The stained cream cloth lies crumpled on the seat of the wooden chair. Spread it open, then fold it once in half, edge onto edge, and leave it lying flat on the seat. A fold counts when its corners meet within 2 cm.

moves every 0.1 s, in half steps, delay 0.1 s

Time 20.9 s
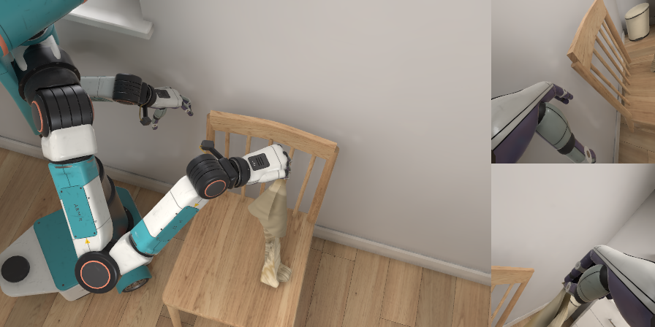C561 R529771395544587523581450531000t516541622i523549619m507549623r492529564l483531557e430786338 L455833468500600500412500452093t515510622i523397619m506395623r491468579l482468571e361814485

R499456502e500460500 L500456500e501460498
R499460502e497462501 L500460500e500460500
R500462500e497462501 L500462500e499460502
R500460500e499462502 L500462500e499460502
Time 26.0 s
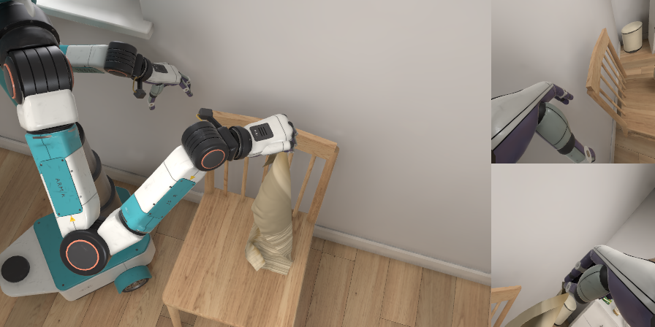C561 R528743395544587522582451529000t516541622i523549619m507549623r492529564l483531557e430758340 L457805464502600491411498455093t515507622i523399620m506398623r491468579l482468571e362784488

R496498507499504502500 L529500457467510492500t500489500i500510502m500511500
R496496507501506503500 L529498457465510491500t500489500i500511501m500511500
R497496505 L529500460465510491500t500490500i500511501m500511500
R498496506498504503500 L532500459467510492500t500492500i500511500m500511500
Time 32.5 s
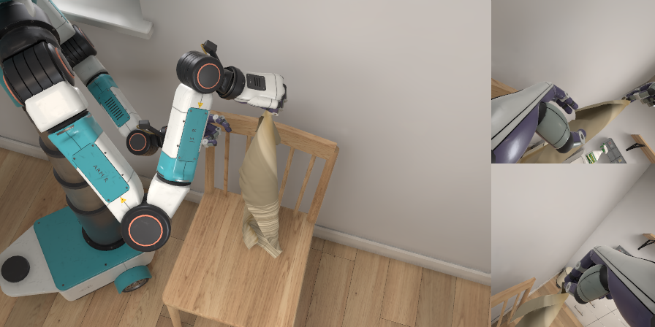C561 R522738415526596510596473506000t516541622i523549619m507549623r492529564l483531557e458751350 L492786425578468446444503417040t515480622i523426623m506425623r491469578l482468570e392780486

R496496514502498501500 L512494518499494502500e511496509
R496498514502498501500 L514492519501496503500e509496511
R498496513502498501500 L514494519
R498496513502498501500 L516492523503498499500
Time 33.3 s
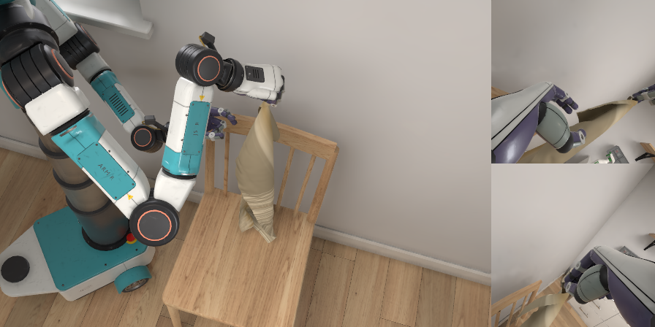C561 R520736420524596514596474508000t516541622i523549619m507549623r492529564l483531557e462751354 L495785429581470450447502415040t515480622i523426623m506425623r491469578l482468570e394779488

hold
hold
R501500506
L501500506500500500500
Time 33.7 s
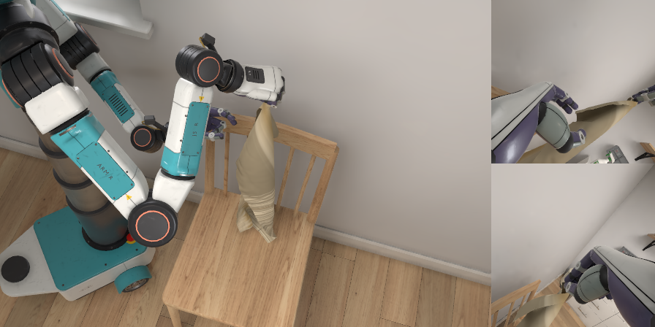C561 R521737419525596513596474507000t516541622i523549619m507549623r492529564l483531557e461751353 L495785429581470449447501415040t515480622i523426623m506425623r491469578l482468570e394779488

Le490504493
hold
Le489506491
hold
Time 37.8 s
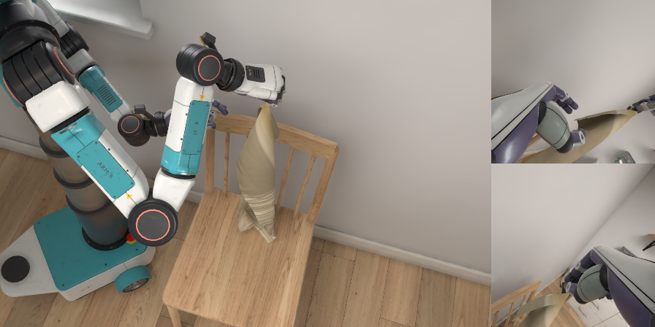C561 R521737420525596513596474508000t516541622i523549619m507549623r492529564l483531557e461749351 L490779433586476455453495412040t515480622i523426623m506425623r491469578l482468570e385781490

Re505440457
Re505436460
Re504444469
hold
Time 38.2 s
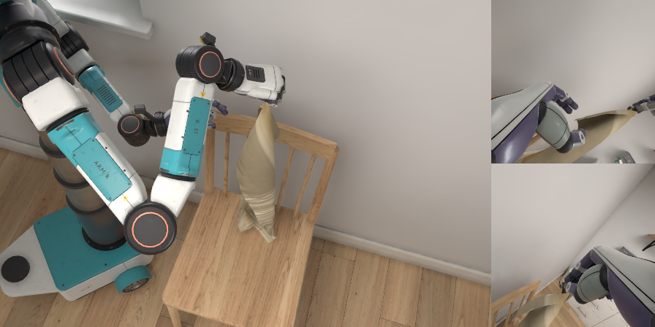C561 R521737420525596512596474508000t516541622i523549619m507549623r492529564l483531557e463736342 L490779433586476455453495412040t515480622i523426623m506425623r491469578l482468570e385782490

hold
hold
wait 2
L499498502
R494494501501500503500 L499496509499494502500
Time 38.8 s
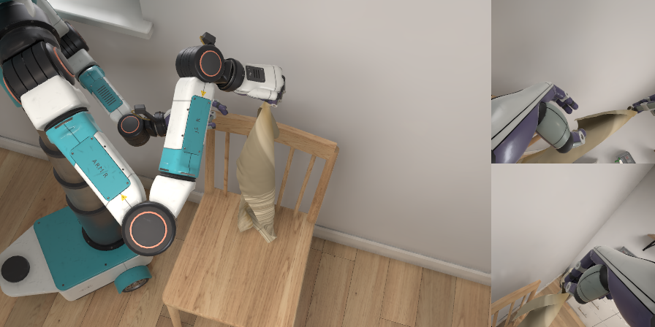C561 R521737420525596513596474508000t516541622i523549619m507549623r492529564l483531557e463733340 L490779433586476455453495412040t515480622i523426623m506425623r491469578l482468570e385782490

R489486505 L499494516499490502500
R487482506501500503500 L501490520498488503500
R487482506501500503500 L502490523498488506500
R487482506499500504500 L500490522499488504500
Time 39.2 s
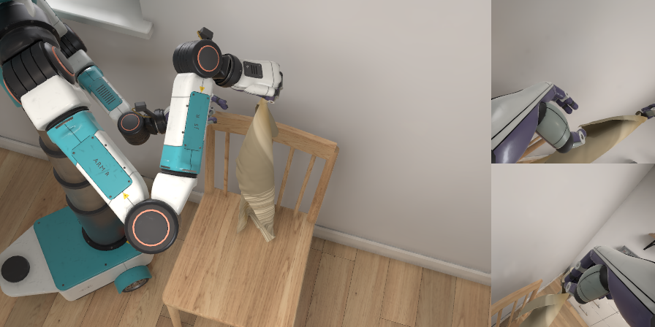C561 R519734421523596513597476507000t516541622i523549619m507549623r492529564l483531557e464732341 L490777437590478462459493409040t515480622i523426623m506425623r491469578l482468570e384782489

R487480506 L499490523498486503500
R487480506501500503500 L500488522498488503500
R484480506502500504500 L501488520499488502500
R484478506501498506500 L499488516500490500500
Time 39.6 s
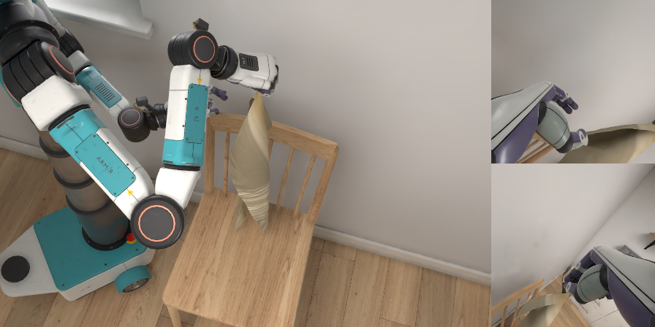C561 R516730422521597513597478507000t516541622i523549619m507549623r492529564l483531557e467731343 L490775442593480470468491406040t515480622i523426623m506425623r491469578l482468570e382782488

R484478506499498504500 L498486511500492500500
R484478506499500504500e517482507 L497484508
R484478506501500506500e515476503 L498484503501496498500
R484478506e513476502 L498488503502498497500
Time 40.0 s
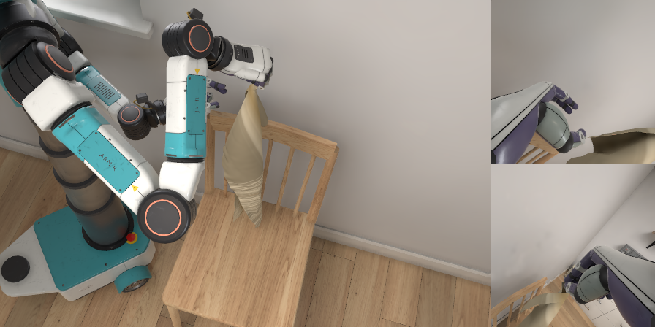C561 R512725423517598514598482508000t516541622i523549619m507549623r492529564l483531557e471729345 L490772444595480475473491404040t515480622i523426623m506425623r491469578l482468570e381783487

R487480506501500503500e512478501 L497488501502498497500
R489484505501500503500e509480501 L497490501
R491488503501500503500e507484500 L497492501501498498500
R494494501e504492501 L499496502
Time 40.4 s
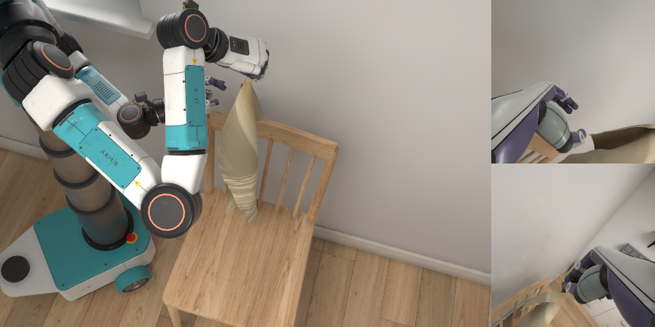C561 R509722424515598514598484508000t516541622i523549619m507549623r492529564l483531557e473724346 L490770445595479476474493404040t515480622i523426623m506425623r491469578l482468570e382782487

Re502498501
L500498500
hold
hold
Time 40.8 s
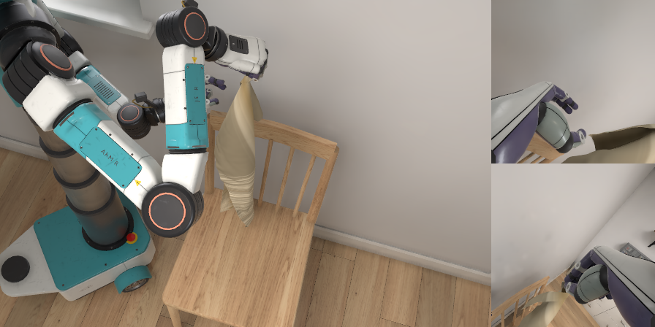C561 R509721424514598514598484508000t516541622i523549619m507549623r492529564l483531557e474723346 L490770445595479477475494403040t515480622i523426623m506425623r491469578l482468570e382783487

hold
hold
hold
hold
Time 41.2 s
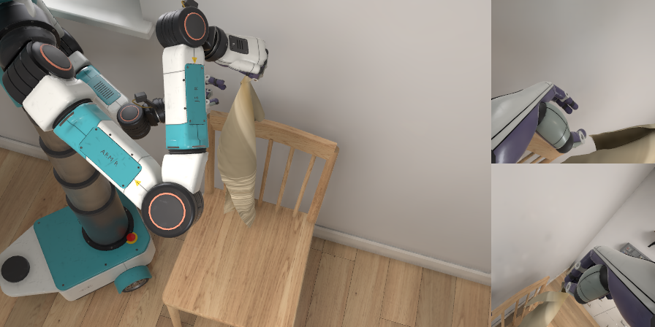C561 R509721424514598514598484508000t516541622i523549619m507549623r492529564l483531557e474723346 L490770445595479477475494403040t515480622i523426623m506425623r491469578l482468570e382783487

hold
hold
hold
hold
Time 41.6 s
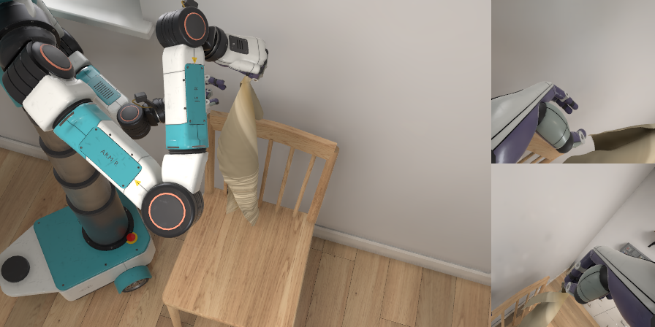C561 R509721424514598514598484508000t516541622i523549619m507549623r492529564l483531557e474723346 L490770445595479477475494403040t515480622i523426623m506425623r491469578l482468570e382783487

hold
hold
hold
hold
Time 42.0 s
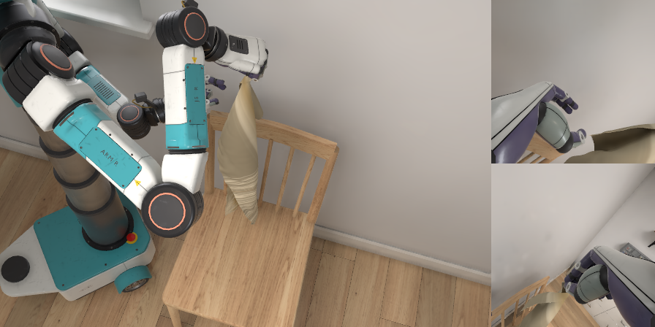C561 R509721424514598514598484508000t516541622i523549619m507549623r492529564l483531557e474723346 L490770445595479477475494403040t515480622i523426623m506425623r491469578l482468570e382783487

hold
hold
hold
hold
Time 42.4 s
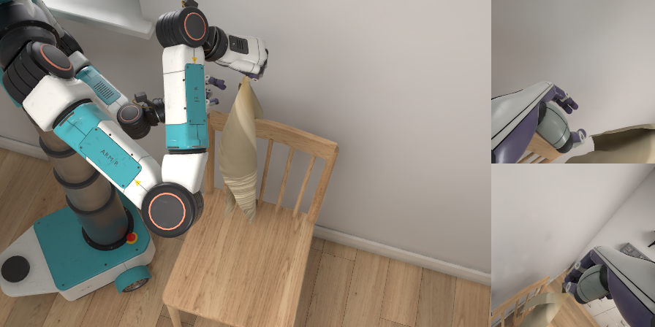C561 R509721424514598514598484508000t516541622i523549619m507549623r492529564l483531557e474723346 L490770445595479477475494403040t515480622i523426623m506425623r491469578l482468570e382783487

hold
hold
hold
hold
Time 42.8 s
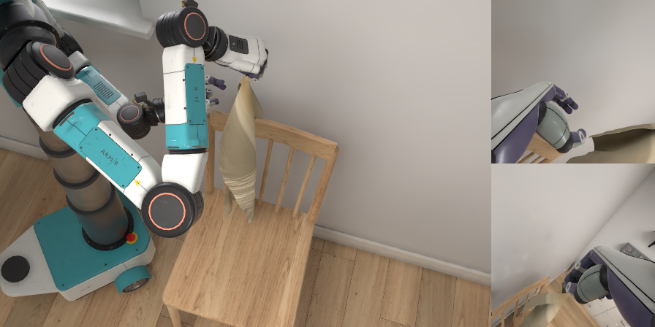C561 R509721424514598514598484508000t516541622i523549619m507549623r492529564l483531557e474723346 L490770445595479477475494403040t515480622i523426623m506425623r491469578l482468570e382783487

hold
hold
hold
hold
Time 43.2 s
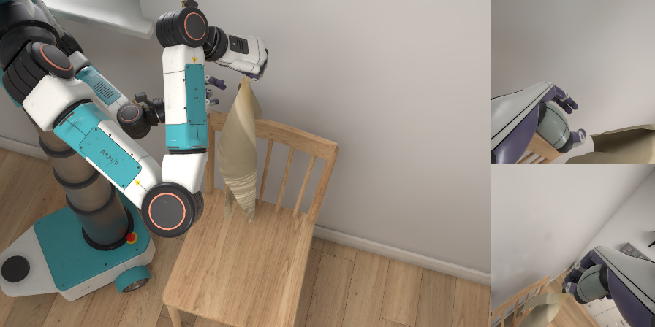C561 R509721424514598514598484508000t516541622i523549619m507549623r492529564l483531557e474723346 L490770445595479477475494403040t515480622i523426623m506425623r491469578l482468570e382783487

hold
hold
hold
hold
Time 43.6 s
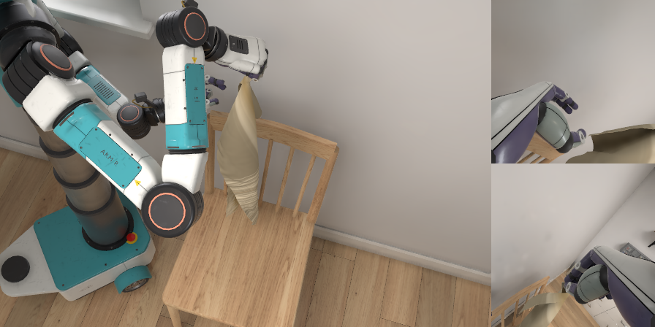C561 R509721424514598514598484508000t516541622i523549619m507549623r492529564l483531557e474723346 L490770445595479477475494403040t515480622i523426623m506425623r491469578l482468570e382783487

hold
hold
hold
hold
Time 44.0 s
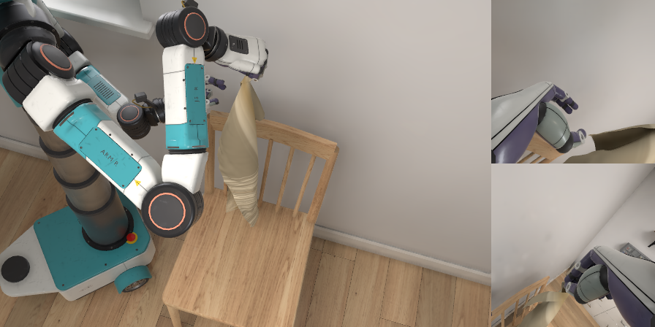C561 R509721424514598514598484508000t516541622i523549619m507549623r492529564l483531557e474723346 L490770445595479477475494403040t515480622i523426623m506425623r491469578l482468570e382783487

hold
hold
hold
hold
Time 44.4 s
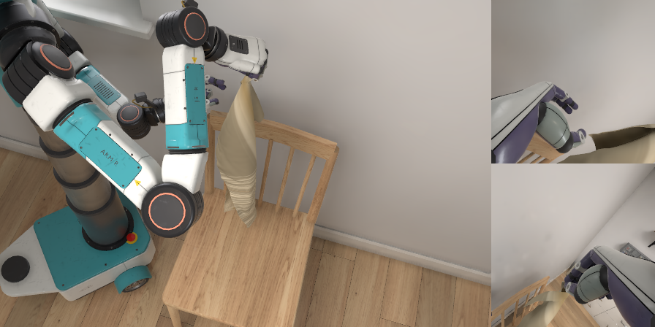C561 R509721424514598514598484508000t516541622i523549619m507549623r492529564l483531557e474723346 L490770445595479477475494403040t515480622i523426623m506425623r491469578l482468570e382783487

hold
hold
hold
hold
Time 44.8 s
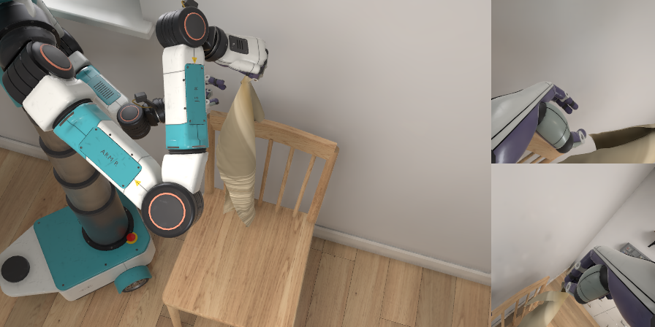C561 R509721424514598514598484508000t516541622i523549619m507549623r492529564l483531557e474723346 L490770445595479477475494403040t515480622i523426623m506425623r491469578l482468570e382783487

hold
hold
hold
hold
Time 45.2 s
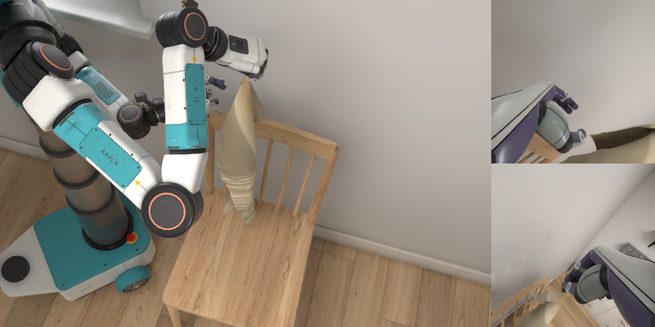C561 R509721424514598514598484508000t516541622i523549619m507549623r492529564l483531557e474723346 L490770445595479477475494403040t515480622i523426623m506425623r491469578l482468570e382783487

hold
hold
hold
hold
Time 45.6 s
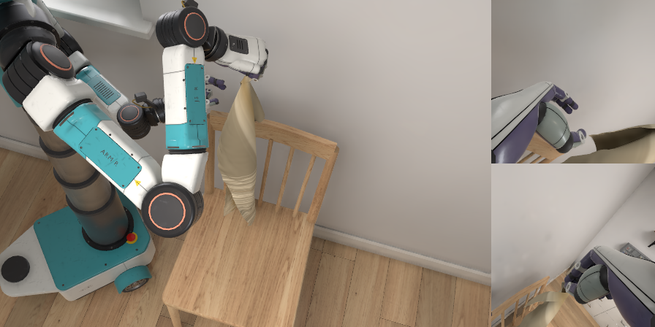C561 R509721424514598514598484508000t516541622i523549619m507549623r492529564l483531557e474723346 L490770445595479477475494403040t515480622i523426623m506425623r491469578l482468570e382783487

hold
hold
hold
hold
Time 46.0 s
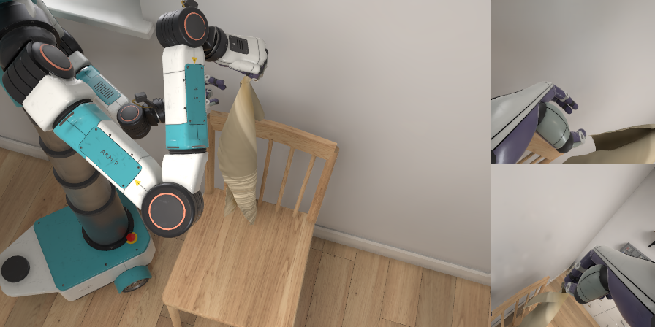C561 R509721424514598514598484508000t516541622i523549619m507549623r492529564l483531557e474723346 L490770445595479477475494403040t515480622i523426623m506425623r491469578l482468570e382783487

hold
hold
hold
hold
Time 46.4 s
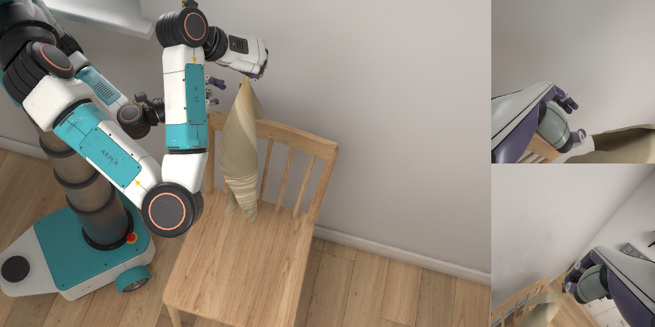C561 R509721424514598514598484508000t516541622i523549619m507549623r492529564l483531557e474723346 L490770445595479477475494403040t515480622i523426623m506425623r491469578l482468570e382783487

hold
hold
hold
hold
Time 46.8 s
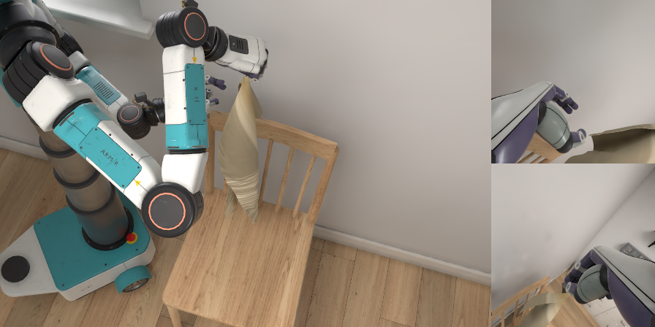C561 R509721424514598514598484508000t516541622i523549619m507549623r492529564l483531557e474723346 L490770445595479477475494403040t515480622i523426623m506425623r491469578l482468570e382783487

hold
hold
hold
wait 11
R497500505499498502500e503494502 L501498496500504500500
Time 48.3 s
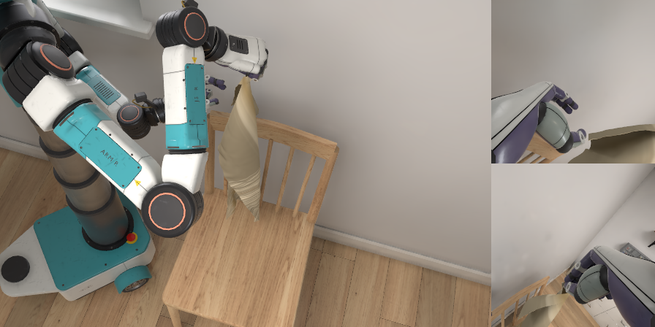C561 R509721424514598514598484508000t516541622i523549619m507549623r492529564l483531557e474723346 L490770445595479477475494403040t515480622i523426623m506425623r491469578l482468570e382783487

R493504510e505490503 L502498494502506501500
R492504512501498503500e505490503 L502498494501506503500
R493504510499498504500e505490503 L503498492501506503500
R493504510499498504500e505490503 L503498492502504501500
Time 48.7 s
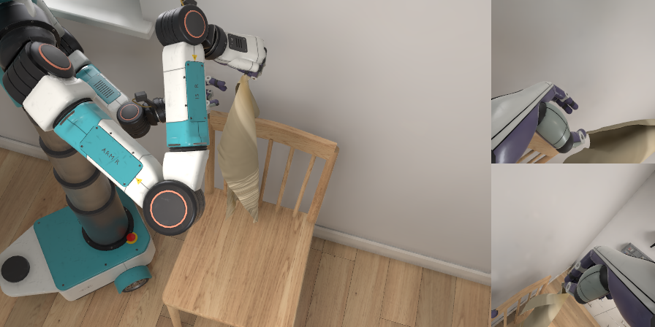C561 R508722426513598514599486509000t516541622i523549619m507549623r492529564l483531557e474722346 L490770444594480473471494404040t515480622i523426623m506425623r491469578l482468570e382783487

R491504511499498504500e506490502 L502498494502504501500
R487504508501498506500e502490497 L501498496
R488502507503496507500e499488494 L499498497502502501500
R488502504503496507500e497488493 L499498497
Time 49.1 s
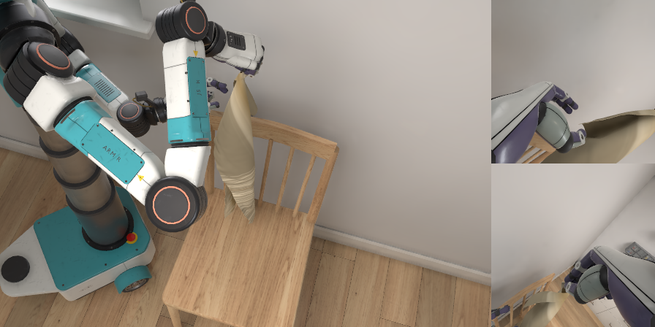C561 R506723428509599514599490511000t516541622i523549619m507549623r492529564l483531557e475719346 L491770442594481470469494405040t515480622i523426623m506425623r491469578l482468570e382782488

R488502504503496507500e496486492
R488502504503496507500e496484492
R486500503503496507500e496486492
R486500503503496507500e496492495
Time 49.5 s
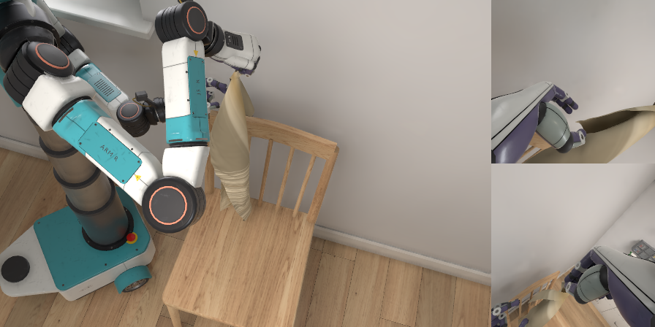C561 R503724429503599516599495514000t516541622i523549619m507549623r492529564l483531557e475716344 L491769442593481470468495405040t515480622i523426623m506425623r491469578l482468570e382782488

R488500504503496507500e498496499
R488502504503498507500e500500500 L500500500
R489500502501498506500
R492500502502498504500
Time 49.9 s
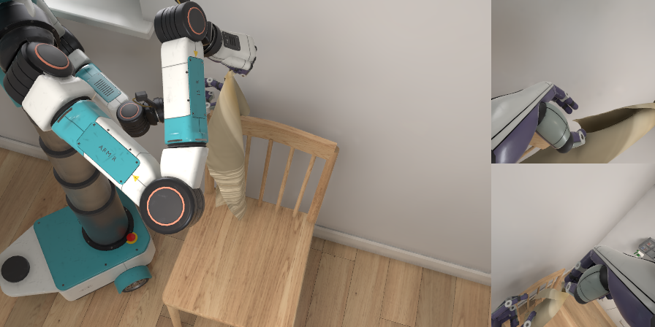C561 R500725430498598518599499516000t516541622i523549619m507548623r492529564l483531557e474716344 L491770442593482470468495405040t515480622i523426623m506425623r491469578l482468570e382783488

R493500503502498504500
hold
hold
hold
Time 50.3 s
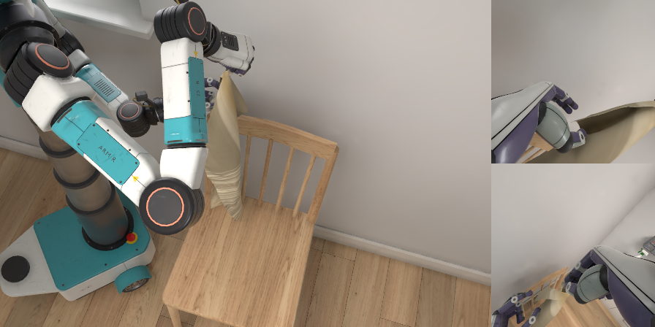C561 R499725431495598519599502517000t516541622i523549619m507548623r492529564l483531557e474716343 L491769442593481470468495405040t515480622i523426623m506425623r491469578l482468570e382783488

hold
hold
hold
hold
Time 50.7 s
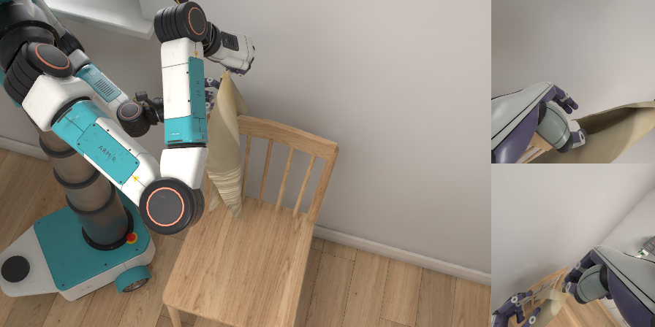C561 R499725431495598519599502517000t516541622i523549619m507548623r492529564l483531557e474716343 L491769442593482470468495405040t515480622i523426623m506425623r491469578l482468570e382783488

hold
hold
hold
hold
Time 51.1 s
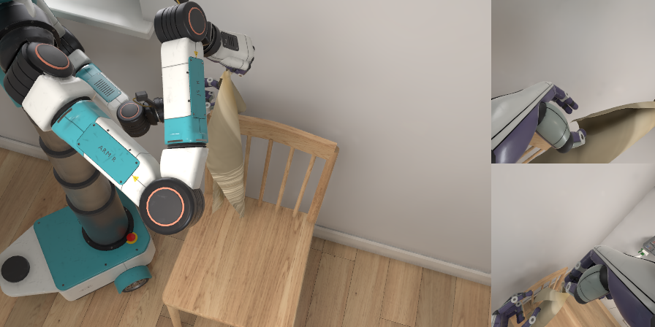C561 R499725431495598519599502517000t516541622i523549619m507548623r492529564l483531557e474716343 L491769442593482470468495405040t515480622i523426623m506425623r491469578l482468570e382783488

hold
hold
hold
hold
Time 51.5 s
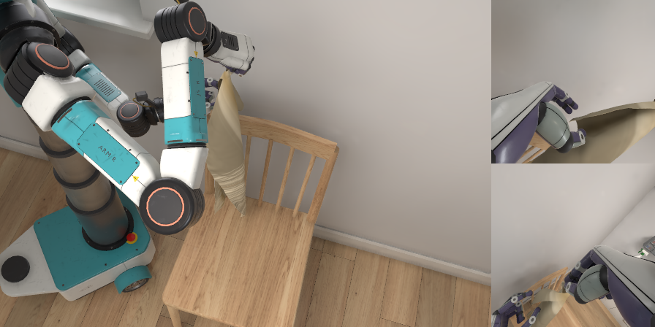C561 R499725431495598519599502517000t516541622i523549619m507548623r492529564l483531557e474716343 L491769442593482470468495405040t515480622i523426623m506425623r491469578l482468570e382783488

hold
hold
hold
hold
hold
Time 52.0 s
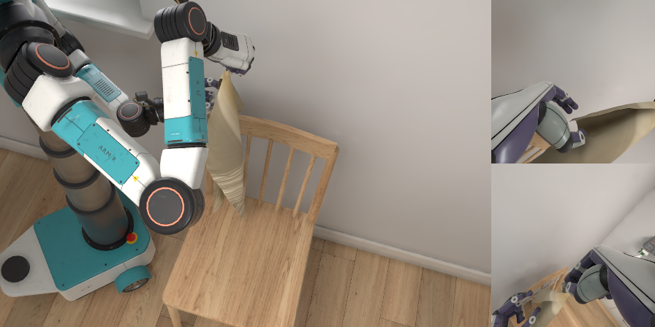C561 R499725431495598519599502517000t516541622i523549619m507548623r492529564l483531557e474716343 L491769442593482470468495405040t515480622i523426623m506425623r491469578l482468570e382783488

hold
hold
hold
hold
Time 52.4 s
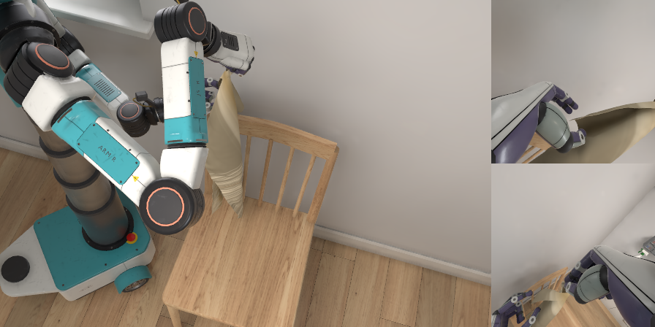C561 R499725431495598519599502517000t516541622i523549619m507548623r492529564l483531557e474716343 L491769442593482470468495405040t515480622i523426623m506425623r491469578l482468570e382783488

hold
hold
hold
hold
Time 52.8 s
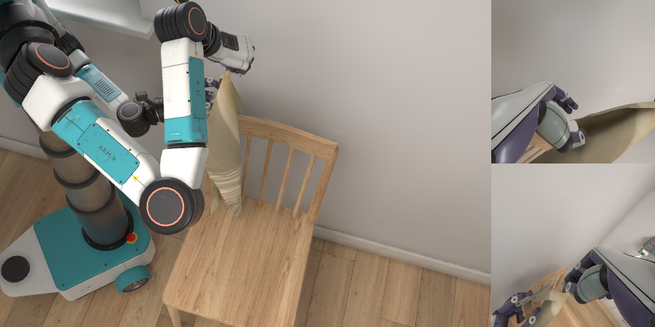C561 R499725431495598519599502517000t516541622i523549619m507548623r492529564l483531557e474716343 L491769442593482470468495405040t515480622i523426623m506425623r491469578l482468570e382783488

hold
hold
R497502501 Lt500497500i500502500m500502500
R494504501 Lt500495500i500505500m500505500
R494506501
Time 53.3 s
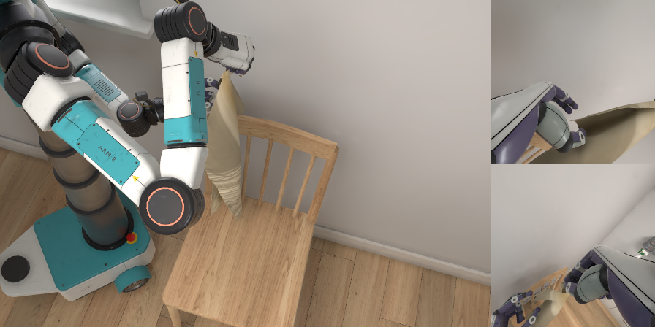C561 R499725431495598519599502517000t516541622i523549619m507548623r492529564l483531557e474716343 L491769442593482470468495405039t515479622i523426623m506425623r491469578l482468570e382783488

R494506501 Lt500496500i500505500m500505500
Lt500496500i500505500m500505500
Li500505500m500505500
Lt500496500i500505500m500505500
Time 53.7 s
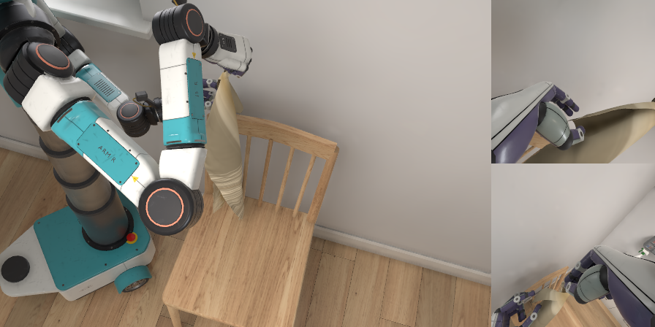C561 R498726431495598519599502517000t516541622i523549619m507548623r492529564l483531557e474716343 L491769442593482470468495405027t515474622i523432623m506431623r491469578l482468570e382783488

Lt500496500i500505499m500505500
Lt500496500i500505499m500505500
Lt500496500i500504499m500505500
Lt500496500i500501500m500505500
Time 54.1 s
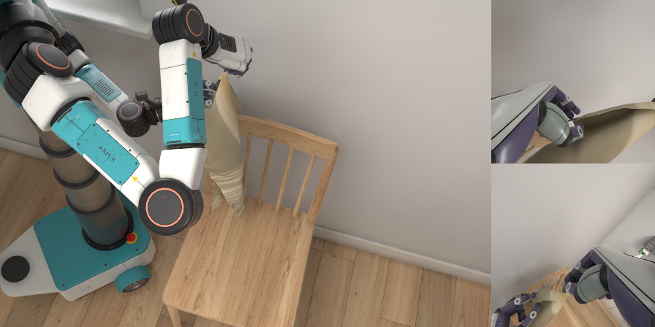C561 R498726431495598519599502517000t516541622i523549619m507548623r492529564l483531557e474716343 L491769442593482470468495405016t515469622i523439622m506438623r491469578l482468570e382783488

Lt500496500m500505500
Lt500496500m500505500
Lt500496500i500501500m500505500
Lt500496500m500505500
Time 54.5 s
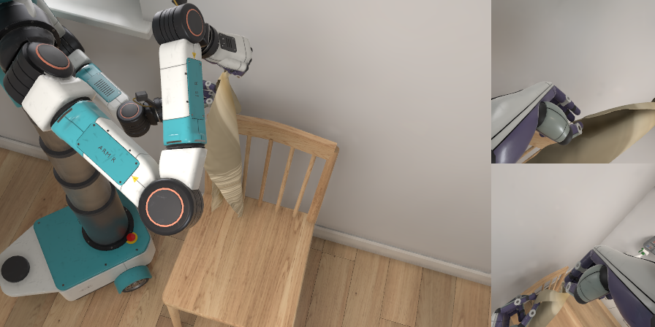C561 R498726431495598519599502517000t516541622i523549619m507548623r492529564l483531557e474716343 L491769442593482470468495405008t515465622i523440622m506444623r491469578l482468570e382783488

Lt500496500m500505500
Lt500496500i500503499m500505500
Lt500496500i500504499m500505500
Lt500495500
